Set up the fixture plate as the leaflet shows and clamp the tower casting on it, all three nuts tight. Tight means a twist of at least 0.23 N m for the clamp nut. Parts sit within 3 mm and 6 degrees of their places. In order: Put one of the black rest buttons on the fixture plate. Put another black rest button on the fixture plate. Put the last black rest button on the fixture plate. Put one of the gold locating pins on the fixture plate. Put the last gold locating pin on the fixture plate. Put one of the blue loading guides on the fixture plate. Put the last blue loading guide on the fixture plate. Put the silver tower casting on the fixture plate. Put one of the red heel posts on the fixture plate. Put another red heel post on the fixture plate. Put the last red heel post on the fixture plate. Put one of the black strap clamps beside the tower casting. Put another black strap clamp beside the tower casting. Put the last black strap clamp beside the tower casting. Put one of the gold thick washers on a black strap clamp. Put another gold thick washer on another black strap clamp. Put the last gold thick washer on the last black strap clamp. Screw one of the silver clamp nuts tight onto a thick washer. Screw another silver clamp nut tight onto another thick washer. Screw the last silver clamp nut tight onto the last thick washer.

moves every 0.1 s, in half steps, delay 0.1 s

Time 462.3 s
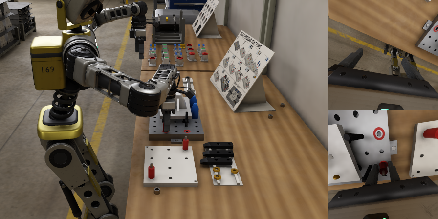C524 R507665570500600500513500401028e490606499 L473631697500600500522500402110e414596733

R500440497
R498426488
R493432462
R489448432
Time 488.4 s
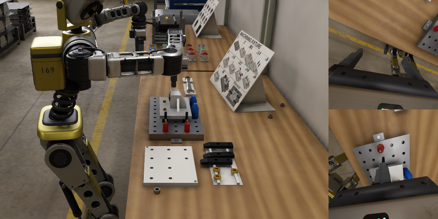C524 R514649641500600500600500503000e508599569 L473631697500600500522500402110e414597733

R502464493500504500500
R511442473500512500500
R520432448501520502514
R530448422500530500508
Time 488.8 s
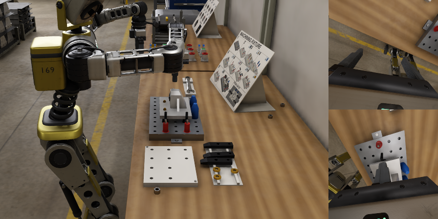C524 R516640637500600500600500497000e509596567 L473632697500600500522500402110e414597733

R537472406500536500500e509486413
R541490398498540501500e504492407
R541496395498542501506
R540500396500542500500
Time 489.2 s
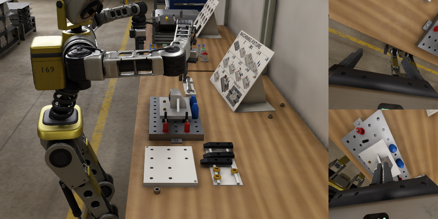C524 R524635617500600500595500470008e511593549 L473631697500600500522500402110e414596733

R540500396500540500500
R540502396498540501500
R541502395498542501507
R541500395500542500500e474496426
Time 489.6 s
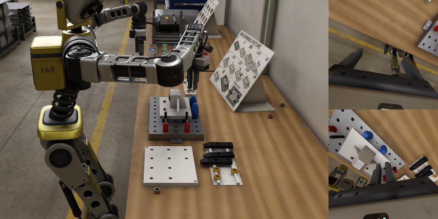C524 R532635594500600500582500443019e508594530 L473631697500600500522500402110e414597733

R540500396500540500500
R540500396500540500500
R540500396500542500506
R541500395498542501500
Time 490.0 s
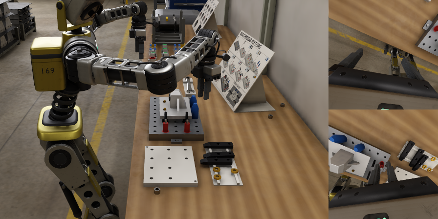C524 R541635572500600501561501420025e502595515 L473631697500600500522500402110e414597733

R541500395497542500507
R540502396499540498500
R539510399500540500500e478498469
R535532410500536500500e479502474
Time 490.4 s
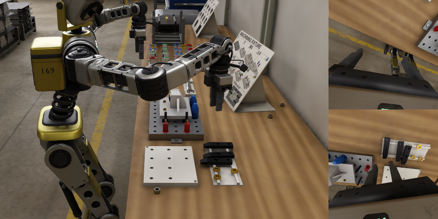C524 R550635549500600500534500406032e496596505 L473631697500600500522500402110e414597733

R529556425499530498500
R522578444499520498500
R515586465500514500500
R506586482500508500500
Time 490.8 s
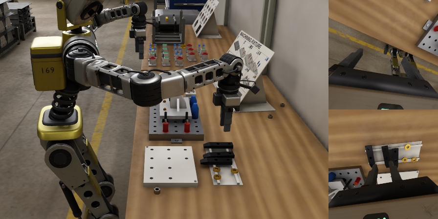C524 R555648535500600500514500401032e492599501 L473631697500600500522500402110e414597733

R502576493
R500556497
R500538500
R501522502
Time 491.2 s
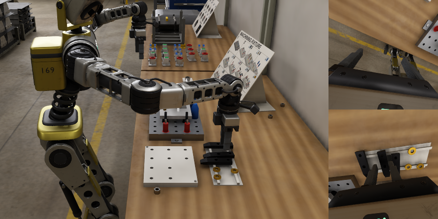C524 R556662533500600500512500401032e492604500 L473631697500600500522500402110e414597733

R500512500
R500504500
hold
hold
R500506500
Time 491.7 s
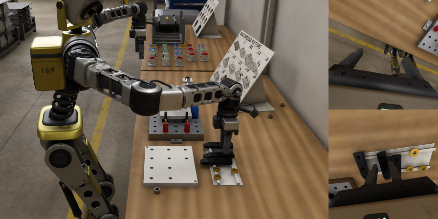C524 R556665533500600500512500401032e492605500 L473631697500600500522500402110e414597733

R501514502
R501516502
R500514500
R500512500
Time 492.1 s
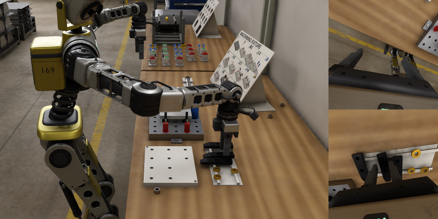C524 R556667533500600500512500401032e492606501 L473631697500600500522500402110e414597733

R500512500
R500514500
R500512500
R500508500
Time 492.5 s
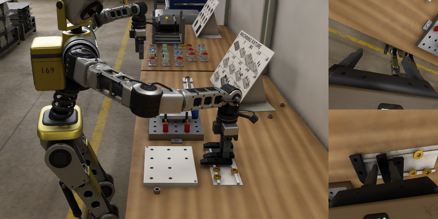C524 R556670533500600500512500401032e492607501 L473631697500600500522500402110e414597733

hold
hold
hold
R500500500500502500468
hold
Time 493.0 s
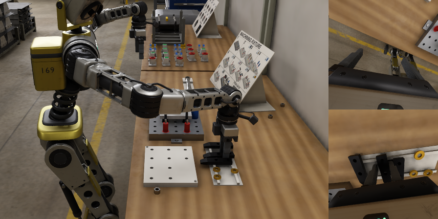C524 R556671533500600500512500401032e492608501 L473631697500600500522500402110e414597733

R500500500500500500500
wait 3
R500484500
R500464500
R498434504500498500500e499472496
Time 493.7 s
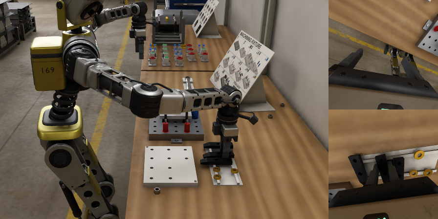C524 R556670533500600500511500401025e492607501 L473631697500600500522500402110e414597733

R496410508e504464499
R494396515500494500500e503464500
R492398525500490500500e507468505
R485406543500484500500e510470512
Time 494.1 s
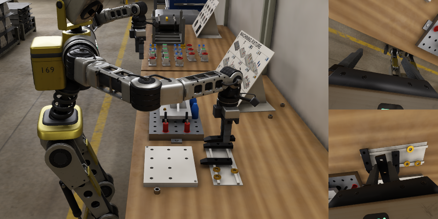C524 R555653535500600500514500401025e492601500 L473631697500600500522500402110e414596733

R476420560498478501500e515472519
R471448579498470501500e520482525
R466474592500466500500e524492530
R464492598501462502500e525498534
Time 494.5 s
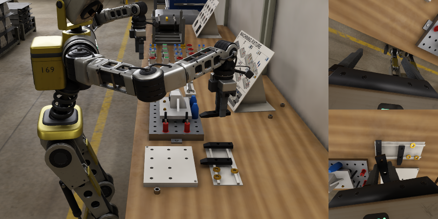C524 R551636547500600500529499404025e495596504 L473631697500600500522500402110e414596733

R462498600501462502500e526494538
R461498601500462500500
R461498601500462500500
R462498600501462502500
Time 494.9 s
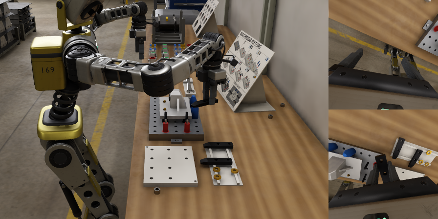C524 R543635568500600499555499416025e500595512 L473632697500600500522500402110e414597733

R463500601501462502500
R463500601500462500500
R462500600500462500500
R462498600500462500500e519490572
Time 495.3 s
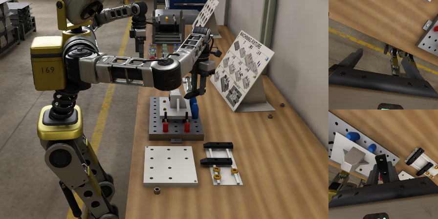C524 R535635590500600500576500435025e506595525 L473631697500600500522500402110e414597733

R462498600500462500500
R462498600500462500500
R462498600501462502500
R462498600503462500500
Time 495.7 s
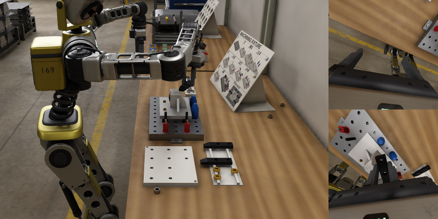C524 R527635611500600499591500459025e510594543 L473631697500600500522500402110e414597733

R462500600502462499500
R462508597500462500500
R466518592500464500500e485498584
R472538574502472499500
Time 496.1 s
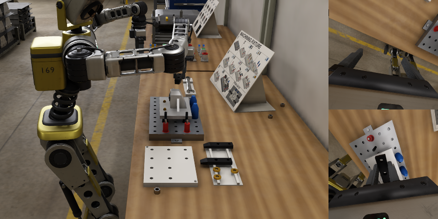C524 R518636633500600500599500487025e510594562 L473631697500600500522500402110e414597733

R480554552502480499500
R490554526500490500500
R498538510
R500522500
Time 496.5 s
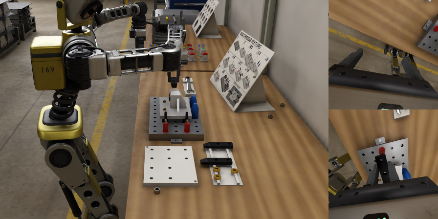C524 R514646644500600500600500503025e507597573 L473632697500600500522500402110e414596733

R499510498
R500504500
R500500500
hold
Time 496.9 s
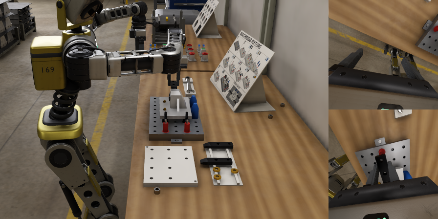C524 R514649645500600500600500503025e507599573 L473631697500600500522500402110e414596733

hold
hold
R500504500
R500510500500502500500
R500512500
